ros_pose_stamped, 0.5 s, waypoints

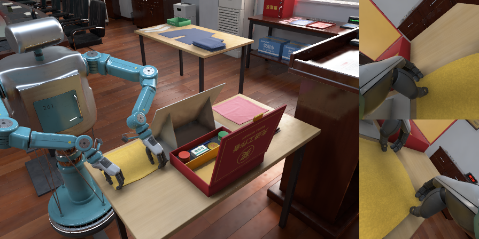R 580 45 17, 0 0 -100, 90 43 0, 29, tips 15 25 125, 21 69 125, 4 68 125. L 593 250 17, 0 0 -100, -96 -30 0, 28, tips 15 -25 124, 21 -69 125, 4 -68 125. Base. Camera 1433 -224 854, -68 50 -53, 62 79 -5
right_pose: {position: {x: 0.5804, y: 0.0450, z: 0.0170}, orientation: {x: 0.535, y: 0.845, z: 0.001, w: 0.000}}
right_gripper: {position: 0.0286}
right_thumb: {thumb_x: 0.0149, thumb_y: 0.0248, thumb_z: 0.1246}
right_index: {index_x: 0.0212, index_y: 0.0686, index_z: 0.1252}
right_middle: {middle_x: 0.0040, middle_y: 0.0683, middle_z: 0.1252}
left_pose: {position: {x: 0.5926, y: 0.2495, z: 0.0170}, orientation: {x: 0.805, y: -0.594, z: 0.000, w: 0.001}}
left_gripper: {position: 0.0281}
left_thumb: {thumb_x: 0.0148, thumb_y: -0.0252, thumb_z: 0.1240}
left_index: {index_x: 0.0211, index_y: -0.0685, index_z: 0.1253}
left_middle: {middle_x: 0.0039, middle_y: -0.0681, middle_z: 0.1255}
base: {forward: 0.0000, left: 0.0000, turn_left: 0.000}

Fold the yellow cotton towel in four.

right_pose: {position: {x: 0.5803, y: 0.0452, z: 0.0139}, orientation: {x: 0.535, y: 0.845, z: 0.000, w: 0.000}}
right_gripper: {position: 0.0102}
right_thumb: {thumb_x: 0.0147, thumb_y: 0.0353, thumb_z: 0.1238}
right_index: {index_x: 0.0212, index_y: 0.0606, index_z: 0.1252}
right_middle: {middle_x: 0.0040, middle_y: 0.0583, middle_z: 0.1252}
left_pose: {position: {x: 0.5924, y: 0.2494, z: 0.0137}, orientation: {x: 0.803, y: -0.596, z: -0.001, w: 0.001}}
left_gripper: {position: 0.0118}
left_thumb: {thumb_x: 0.0148, thumb_y: -0.0324, thumb_z: 0.1241}
left_index: {index_x: 0.0211, index_y: -0.0585, index_z: 0.1254}
left_middle: {middle_x: 0.0040, middle_y: -0.0580, middle_z: 0.1253}
base: {forward: 0.0002, left: 0.0005, turn_left: 0.000}
